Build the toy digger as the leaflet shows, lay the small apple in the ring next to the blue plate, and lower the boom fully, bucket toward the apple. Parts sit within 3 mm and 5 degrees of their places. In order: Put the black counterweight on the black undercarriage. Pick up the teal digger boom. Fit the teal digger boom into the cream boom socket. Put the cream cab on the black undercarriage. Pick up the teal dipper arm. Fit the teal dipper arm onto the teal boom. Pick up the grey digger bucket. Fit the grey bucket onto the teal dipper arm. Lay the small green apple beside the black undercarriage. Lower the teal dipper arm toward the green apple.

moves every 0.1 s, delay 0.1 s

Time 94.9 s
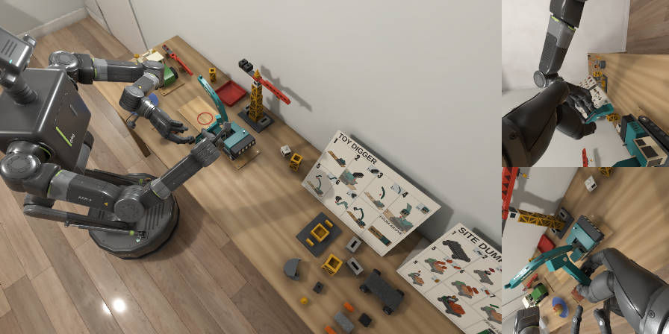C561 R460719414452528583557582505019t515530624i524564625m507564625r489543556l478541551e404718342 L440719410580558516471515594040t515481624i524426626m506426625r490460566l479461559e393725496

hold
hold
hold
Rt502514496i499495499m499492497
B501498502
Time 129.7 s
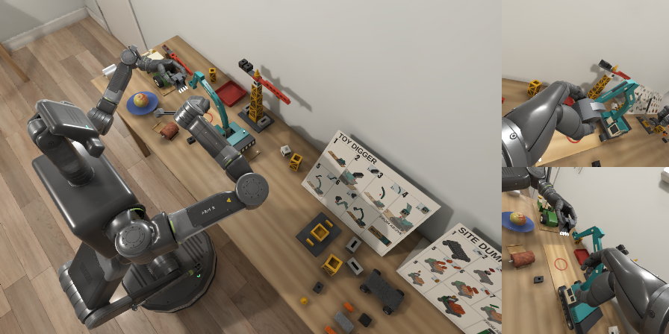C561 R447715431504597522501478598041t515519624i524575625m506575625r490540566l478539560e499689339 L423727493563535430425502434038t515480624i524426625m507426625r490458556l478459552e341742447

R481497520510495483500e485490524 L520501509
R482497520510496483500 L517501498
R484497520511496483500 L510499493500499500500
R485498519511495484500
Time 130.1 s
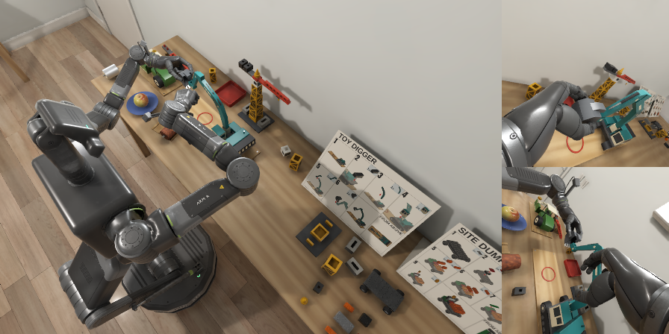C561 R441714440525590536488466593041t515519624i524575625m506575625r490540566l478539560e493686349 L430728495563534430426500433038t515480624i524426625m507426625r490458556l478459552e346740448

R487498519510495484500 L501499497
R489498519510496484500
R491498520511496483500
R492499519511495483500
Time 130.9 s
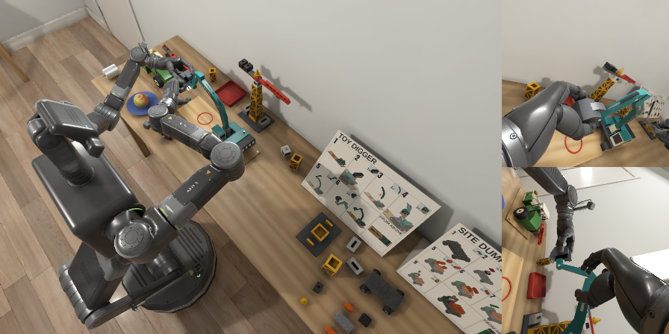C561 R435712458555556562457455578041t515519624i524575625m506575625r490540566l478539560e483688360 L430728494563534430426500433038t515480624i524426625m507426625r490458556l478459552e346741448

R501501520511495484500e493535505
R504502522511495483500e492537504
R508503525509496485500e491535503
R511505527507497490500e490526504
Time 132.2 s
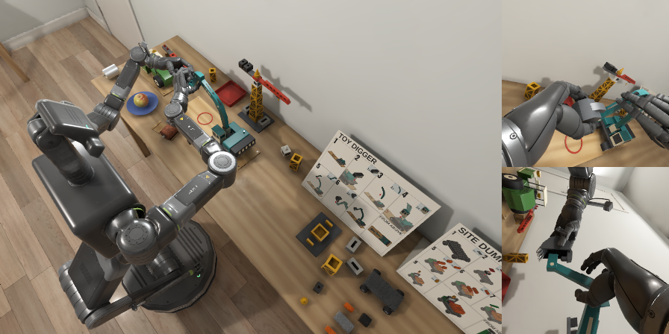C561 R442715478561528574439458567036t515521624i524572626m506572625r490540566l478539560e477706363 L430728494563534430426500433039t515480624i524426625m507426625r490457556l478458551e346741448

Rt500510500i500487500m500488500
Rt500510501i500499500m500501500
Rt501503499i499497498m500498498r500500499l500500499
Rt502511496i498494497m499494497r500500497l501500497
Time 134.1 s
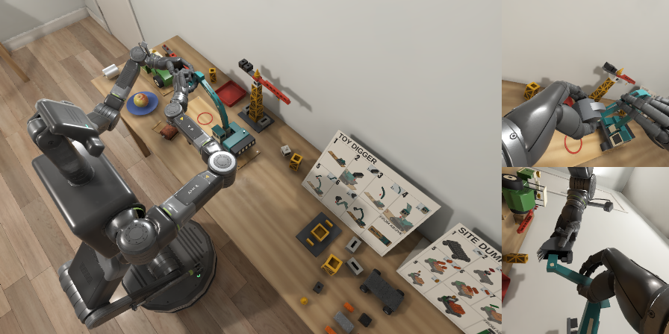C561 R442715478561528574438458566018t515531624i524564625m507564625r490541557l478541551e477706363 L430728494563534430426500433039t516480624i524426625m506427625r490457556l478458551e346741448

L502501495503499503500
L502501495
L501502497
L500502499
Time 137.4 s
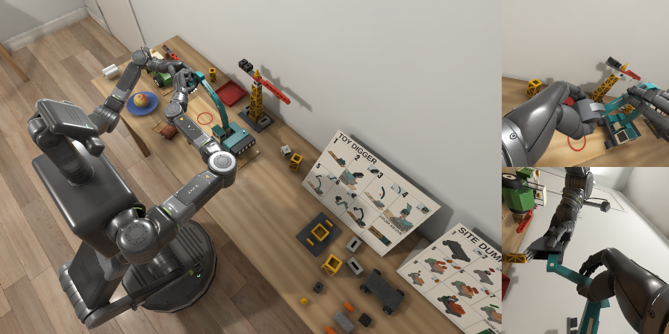C561 R442715478561528574439457566021t515529624i524565626m507565626r490543556l478542551e477706363 L431733493563537432427500432039t514480624i523426625m506426626r490457556l478458551e345742447

Rt500498499i500502499m500502499 Lt500501500i500499500
Rt500497500i500502500m500502500 Lt500502500i500498500m500498500
Rt500491500i500508500m500509499r500499502l500498502 Lt500502500i500498500m500498500
Rt500491501i499510500m500509500r500498506l501498503 Lt500506500i500494500m500494500r500501501l500501501
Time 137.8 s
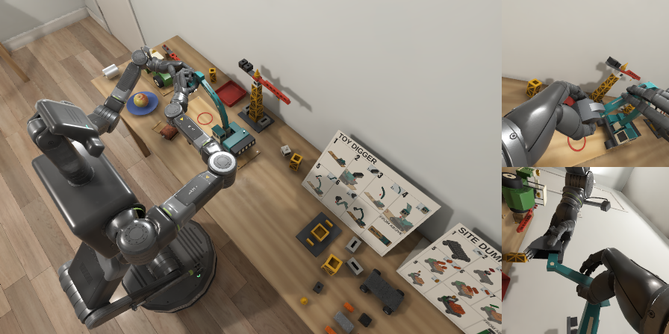C561 R443715478561528574439457567028t515526624i524569626m507569626r490543556l478541551e477706363 L431733493563537432427500432044t513483624i523424625m506424626r490457556l478458551e345742447

Ri499506499m500506499r500499505l501498506 Lt501510500i500490500m500490500r500502504
Ri500501500r500499503 Lt501510500i500490500m500490500r500501504l501502505
Rt500499500r500500502l500499503 Lr500501507l501501503
Rr500500502l500500502 Lt501503500l501501506
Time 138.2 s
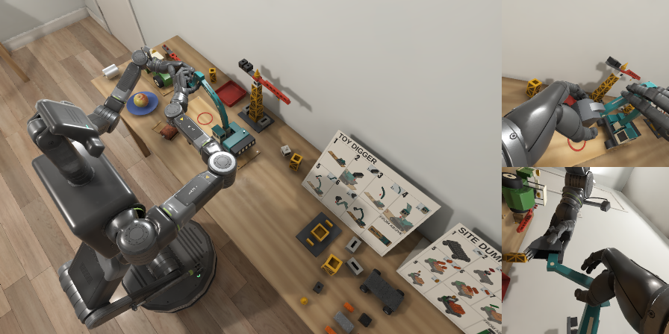C561 R443715478561528574439457567041t515519625i524575625m507575625r490541562l479539557e477706363 L431733493563537432427500432065t514493624i523413625m506413626r490459561l478460554e345743447

Rr500500502l500500502 Lr500501505
Rr500500502 Li501500500r500500502l501501504
Rr500500502 Lr500500502l500500502
Rr500500502 Ll500500501
Rl500500501
Rr500499501
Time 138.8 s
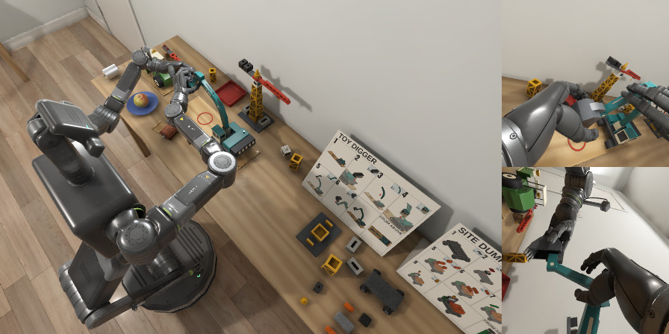C561 R443715478561528574439457567041t515519625i524575626m507575625r490540566l478539560e477706363 L431733493563537432427500432066t515494624i524413625m506412626r490460566l478461559e345743447

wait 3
R500498498
hold
hold
R500499498
hold
hold
R493494489 L491494507
R488488479 L480491515501499500500
R490477471e512486493 L467492518503495501500
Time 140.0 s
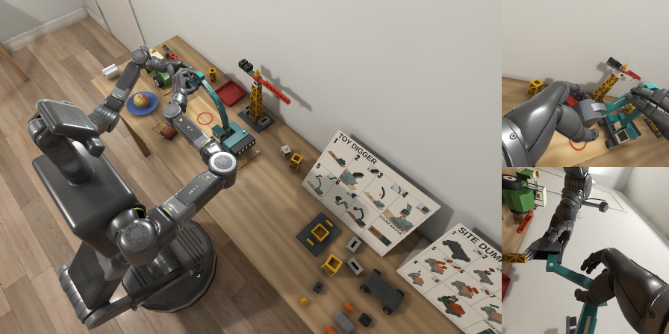C561 R440713474561528574439457566041t515519625i524575626m507575625r490540566l478539560e478705362 L427731497563538432427500432066t515494624i524413625m506412626r490460566l478461559e344741448

R500468469e517479489 L458498513504490502500t500503500i500497500m500497500
R516465469e524477482 L452506506506486502500t500509500i500491500m500491500
R530469470e529478474 L448513500507485502500t500514500i500487500m500486500
R541476468 L446518497507485503500i499491500
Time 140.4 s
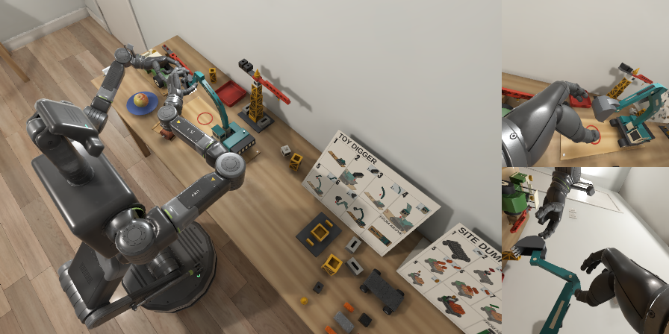C561 R445701462561528574439457566041t515519625i524575626m507575625r490540566l478539560e488697355 L408734501573544447440504420083t515502625i524404626m506404626r490460566l478461559e329744441

R543484468 L446517497506487502500i499495500
R542495468 L446519497505489502500i500497500
R539503471e524502460 L445520498504490502500t500501500
R532513476e517507466 L445520498504490502500
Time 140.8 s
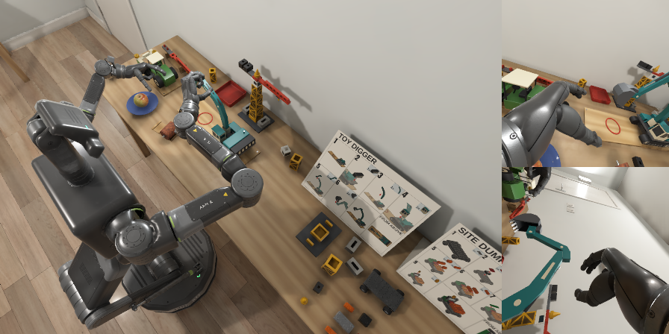C561 R462698449561528574439457566041t515519625i524575626m507575625r490540566l478539560e500695338 L386742501579550464455509411095t515508624i524397625m506398626r490459566l478461559e315749428

R524519482 L445520498504489501500
R513514490 L445519498505489502500
L447520497505488502500
R500499499 L449519497506486503500
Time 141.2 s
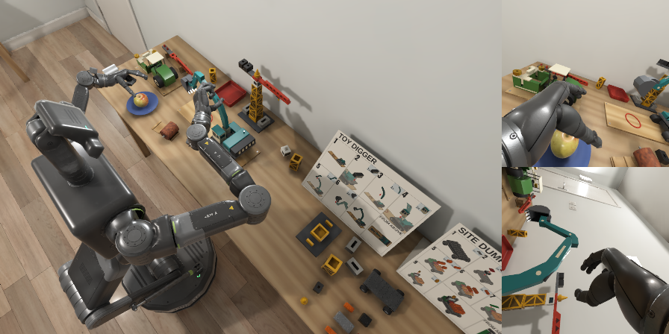C561 R468703445561528574439457566041t515519625i524575626m507575625r490540566l478539560e503699330 L364750502582554481469514406096t515509624i524397625m506398626r490459566l478461559e309752415

L456519497506485503500
L473520498506487502500
L490524498505490502500
L504522499502494501500
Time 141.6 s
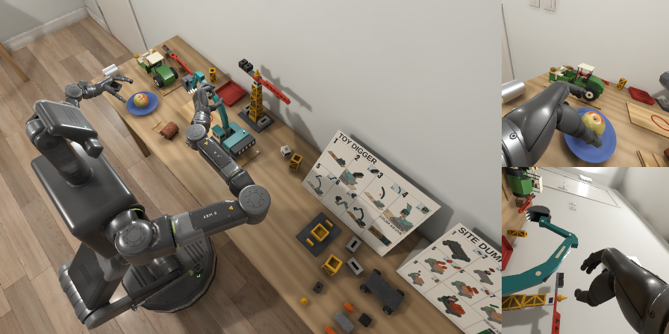C561 R468703444561528574439457567041t515519625i524575626m507575625r490540566l478539560e503699330 L351759502582557501486521403096t515509624i524397625m506398626r490459566l478461559e310757403

L510517500
L508509501
hold
hold
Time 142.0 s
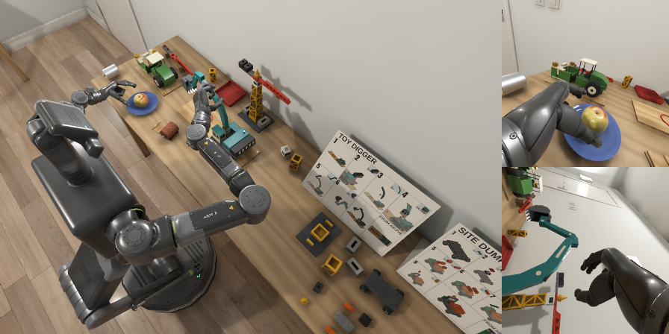C561 R468703445561528574439457567041t515519625i524575626m507575625r490540566l478539560e503699330 L354764502582557503489521403096t515509624i524397625m506398626r490459566l478461559e312759402

hold
hold
L501499499
R502500500 L501499500
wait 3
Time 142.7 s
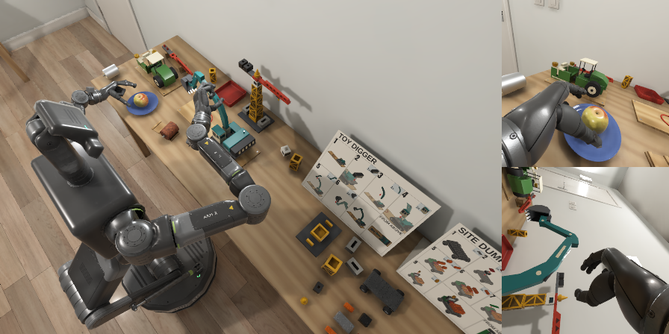C561 R468703445561528574439457567041t515519625i524575626m507575625r490540566l478539560e503699330 L354764502582557503489521403096t515509624i524397625m506398626r490460566l478461559e312759402

L506504500
L511510500501500500500
L514514500
L513514500
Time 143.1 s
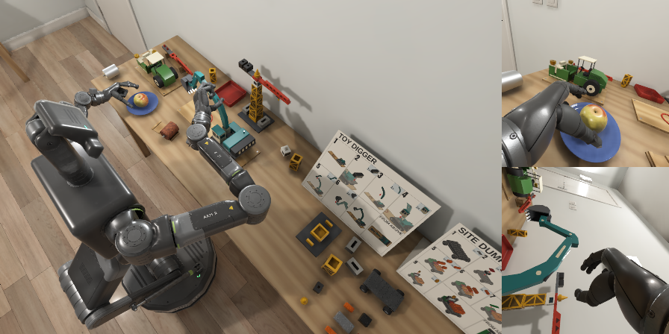C561 R468703445561528574439457567041t515519625i524575626m507575625r490540566l478539560e503699330 L357768503582557503489522403096t515509624i524397625m506398626r490459566l478461559e315761402

L514514500
L512513501
L508508500
hold
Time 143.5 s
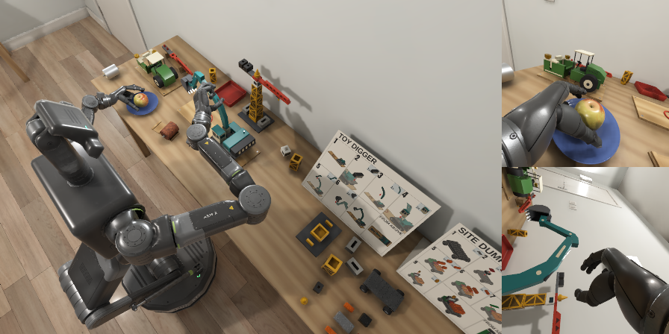C561 R468703445561528574439457567041t515519625i524575626m507575625r490540566l478539560e503699330 L362773503582557503488522403096t515509624i524397625m506398626r490459566l478461559e318762402

L501499499
Lt500497500i500501500m500502499
Lt500492500i500507500m500507499
Lt500488500i500510500m500511500
Li500511499m500513500
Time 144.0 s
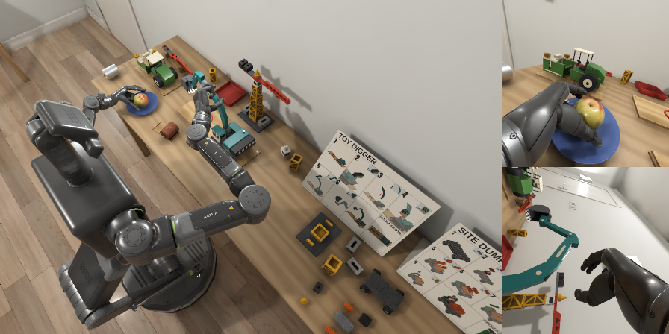C561 R468703445561528574439457567041t515519625i524575626m507575625r490540566l478539560e503699330 L362774503582557503489522403086t515503625i524402626m506403625r490460566l478461559e318762401

Lt500492499i500511499m500513500
Lt500490500i500512500m500512500
Lt500496500i500501500m500501500
L500499499500500501500t500491500i500501500m500502499r500500498l501500499
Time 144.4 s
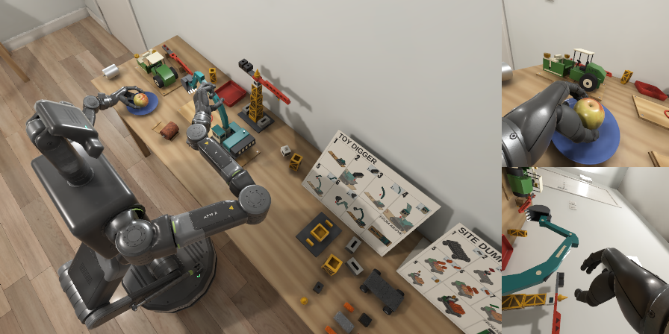C561 R468703445561528574439457567041t515519625i524575626m507575625r490540566l478539560e503699330 L362773503582557503489522403065t515495624i524415625m506415625r490459566l478461559e318762402

Lt501484500i499504500m500504499r500500497l501500497
Lt501483499i499507500m500507499
Lt501483499i499509500m500510499r500500497
Lr500500497l501500498
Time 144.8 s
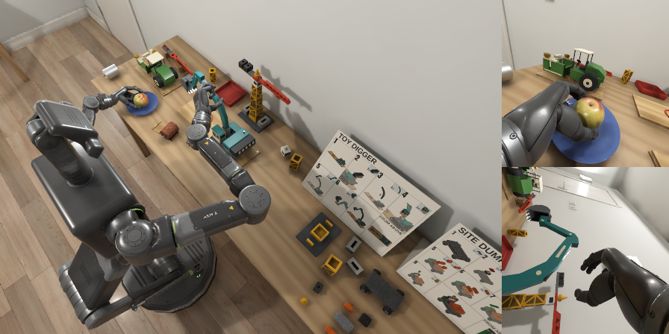C561 R468703445561528574439457567041t515519625i524575626m507575625r490540566l478539560e503699330 L362774503582558503488522403063t515492625i524414625m506414625r490460563l479461557e318762401

L501497500t500484499l501500498
L501491500r500500497l500500498
L503484499l500500498
L511478498
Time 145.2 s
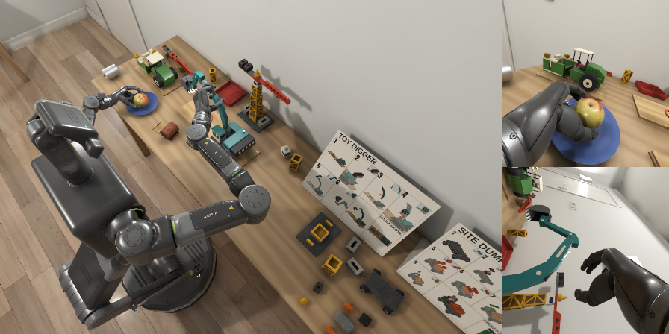C561 R468703445561528574439457567041t515519625i524575626m507575625r490540566l478539560e503699330 L362772503582558503488522403063t515492625i524414625m506414625r490460560l479460554e317762402

L521477497500501500500r500499497l500499498
L536484493500505500500
L548491488500510500500e513505509
L555492482500513499500r500499499l500499499e515505509
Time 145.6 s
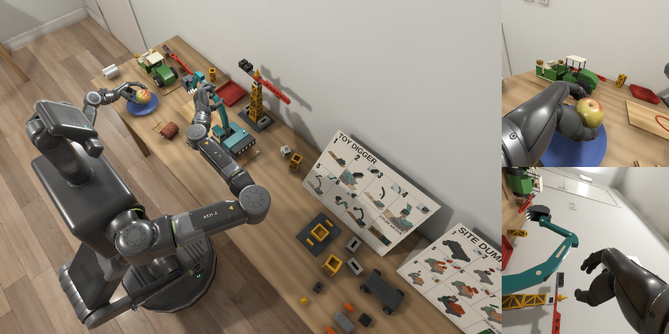C561 R468703445561528574439457567041t515519625i524575626m507575625r490540566l478539560e503699330 L373765501582558499484521404063t514492625i524414625m506414625r490459557l478460552e319762404

L554487479500513499500e512503508
L552483475500511500500e510502507
L550483474500510500500t502483499r500499499l500499499
L550485471500510500500
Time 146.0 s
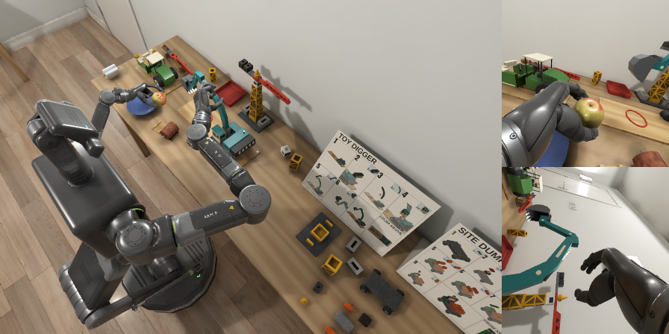C561 R468703445561528574439457567041t515519625i524575626m507575625r490540566l478539560e503699331 L394760492580558486468521408063t514492625i524414625m506414625r490458557l478459551e324764407

L550488469500511500500
L548494466500512500500
L546500464500513500500
L546508468500513500500
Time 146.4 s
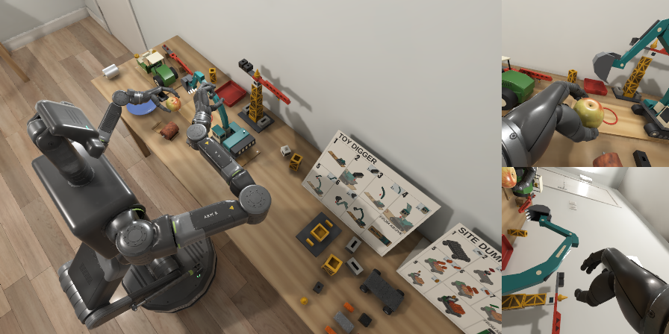C561 R468703445561528574439457567041t515519625i524575626m507575625r490540566l478539560e503699331 L414757478577558473454521414063t515492625i524414625m506414625r490458556l478458551e330765409

L545513477501512499500e525505504
L543515494500508499500
L540514509500504500500
L533511518
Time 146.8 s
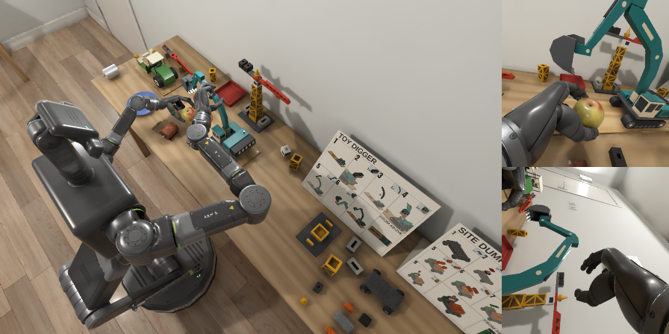C561 R468703445561528574439457567041t515519625i524575626m507575625r490540566l478539560e503699331 L432763471573557462442521421063t515492625i524414625m506414625r490458556l478458551e341766413

L525508518
L519506515
L513503511
L507501505
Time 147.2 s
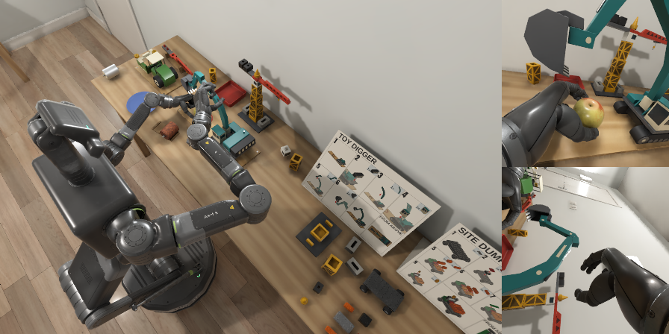C561 R468703445561528574439457567041t515519625i524575626m507575625r490540566l478539560e503699331 L442767478572558461441521422063t515492625i524414625m506414625r490458556l478458551e349765418

R500499498
hold
hold
Lt500483499r499499500
hold
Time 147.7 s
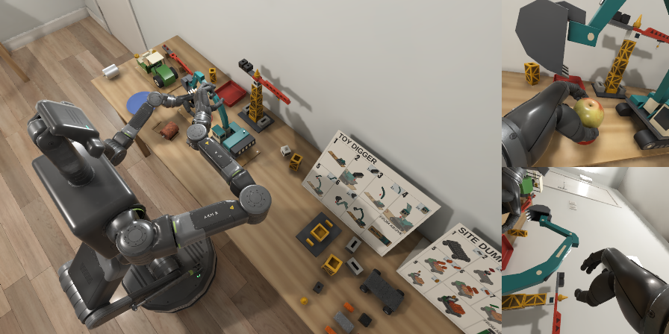C561 R468703445561528574439457567041t515519625i524575626m507575625r490540566l478539560e503699331 L443767479572558462442521422063t515492625i524414625m506414625r490458556l478458551e349765418

L499498499
hold
hold
hold
L499503499
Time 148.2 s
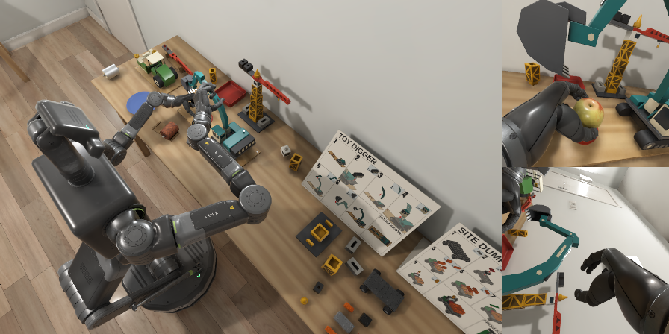C561 R468703445561528574439457567041t515519625i524575626m507575625r490540566l478539560e503699331 L443767479572558462442521422063t514492625i524415625m506414625r489457556l478458551e349765418

L499508499
L500510499
L500508499
L500506499
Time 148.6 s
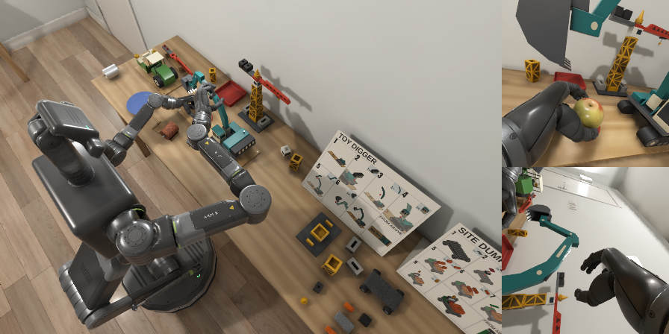C561 R468703445561528574439457567041t515519625i524575626m507575625r490540566l478539560e503699331 L443771479572558462442521422063t514492625i524415625m506414625r489457556l478458551e349765417

L500504499
L500502499
L500501498
hold
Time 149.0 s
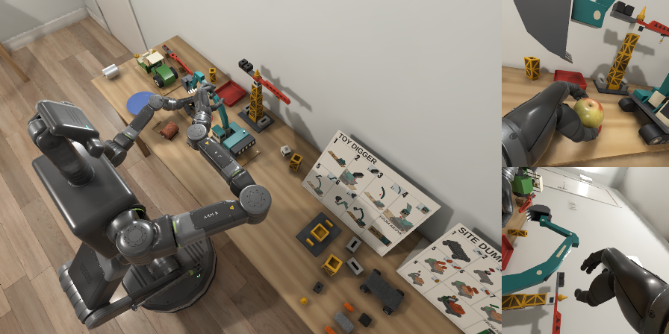C561 R468703445561528574439457567041t515519625i524575626m507575625r490540566l478539560e503699331 L443773479572558462442522422063t514492625i524414625m506414625r489457556l478458551e349765417

hold
L500500499t501492500i500504500m500505500
Lt499500500i499500500m500501500
Lt500501500i500499500m500499500
Lt499501500i500498500m500498500
Lt500502500i500498500m500498500
Lt500502500i500497500m500497500
Lt500508500i500492500m500492500r500502503l501502503
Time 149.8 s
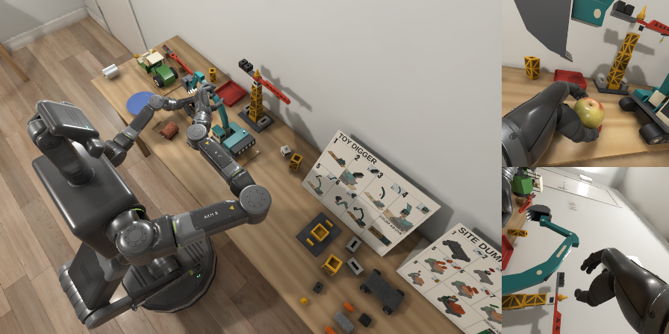C561 R468703445561528574439457567041t515519625i524575626m507575625r490540566l478539560e503699331 L443773479572558462442521422068t515495625i524411625m506412625r489457556l478458551e349765417

Lt500513500i500487500m500487500r500501503l500501503
Lm500488500r500502506l501503504
Lm500493500l501501505
Ll500500503
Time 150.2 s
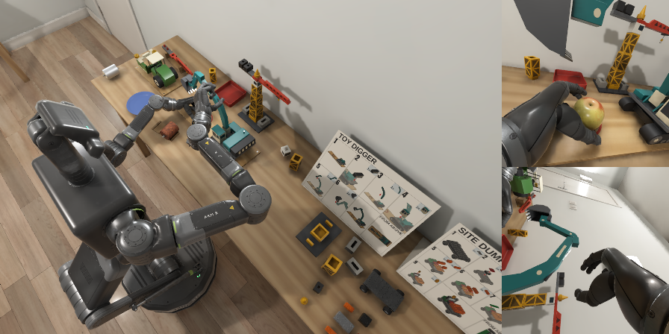C561 R468703445561528574439457567041t515519625i524575626m507575625r490540566l478539560e503699331 L443773479572558462442521422094t515507624i524398625m506399625r490459561l478460554e349765417

Lr500500502l500500503
Lr500500502
Ll501501503
Lr500500502l501500501
Ll501500501
hold
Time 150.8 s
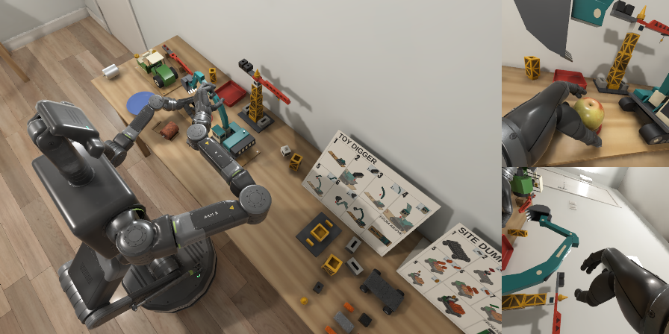C561 R468703445561528574439457567041t515519625i524575626m507575625r490540566l478539560e503699331 L443773479572558462442521422095t515508624i524398625m506398625r490459565l479461559e349765417

L498497499
L491490502
L481481506
L469475507500500499500
L459473506500501498500
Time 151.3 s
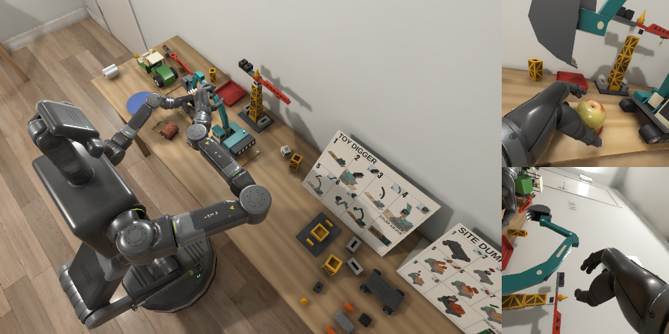C561 R468703445561528574439457567041t515519625i524575626m507575625r490540566l478539560e503699331 L438768481572558462442522422095t515508624i524398625m506398625r490459565l479461559e345764419

L452475504501501497500
L448476501502501497500e471496495
L449475495504502496500
L455469490506503495500
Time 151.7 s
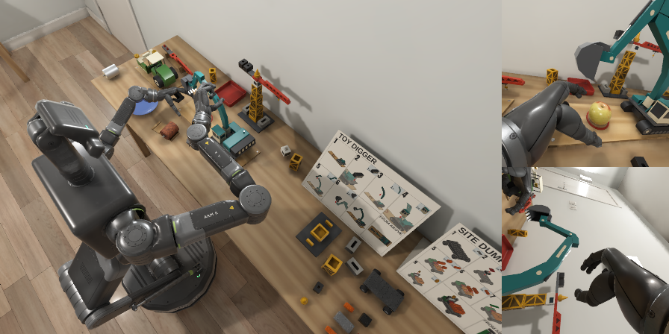C561 R468703445561528574439457567041t515519625i524575626m507575625r490540566l478539560e503699331 L418759483574556463442525422095t515508624i524398625m506398625r490459565l479461559e332762417

L471462482509503495500
L489454476511503495500
L508452472512503496500
L521453472512503497500
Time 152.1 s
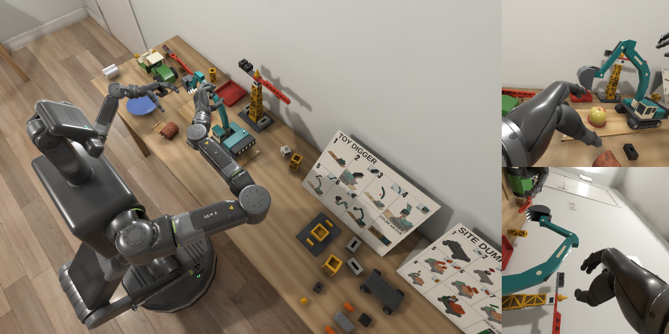C561 R468703445561528574439457567041t515519625i524575626m507575625r490540566l478539560e503699330 L408743476577555467442539429095t515508624i524398625m506398625r490459565l479461559e326762414

L530456473512503497500
L533458475513502497500e517500513
L535459477515502497500e521499517
L535459480517502497500e523496521
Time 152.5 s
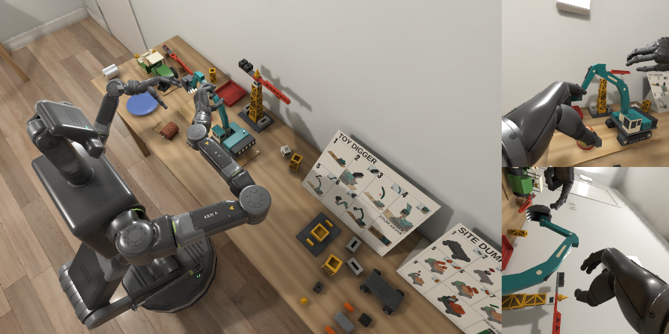C561 R468703445561528574439457567041t515519625i524575626m507575625r490540566l478539560e503699331 L420726466578558475441553439095t515508624i524398625m506398625r490459565l479461559e332762419

L531463487518503497500e522493523
L527468493519503498500
L522474500520502498500
L518479504520502498500
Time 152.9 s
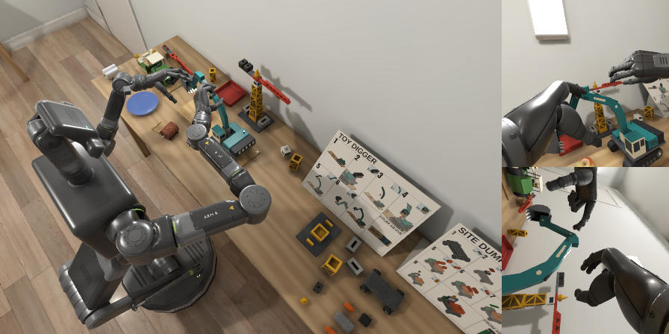C561 R468703445561528574439457567041t515519625i524575626m507575625r490540566l478539560e503699331 L433712462579560488441569458095t515508624i524398625m506398625r490459565l479461559e341758429

L514484508520502498500
L512488510520502498500
L511493512519501498500
L510498511518501499500
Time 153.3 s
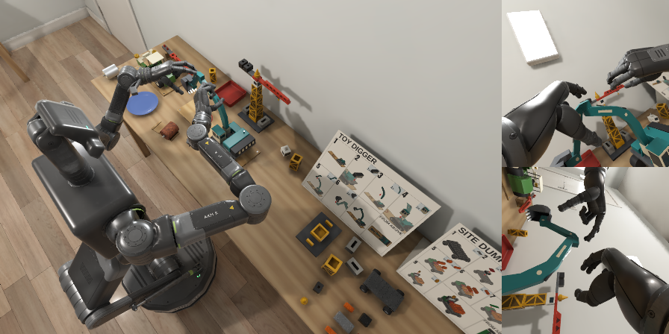C561 R468703445561528574439457567041t515519625i524575626m507575625r490540566l478539560e503699331 L439706466580559502442579481095t515508624i524398625m506398625r490459565l479461559e344754434

L507505509513501499500
L504510505
L501509502502500500500
L500503499501500500500
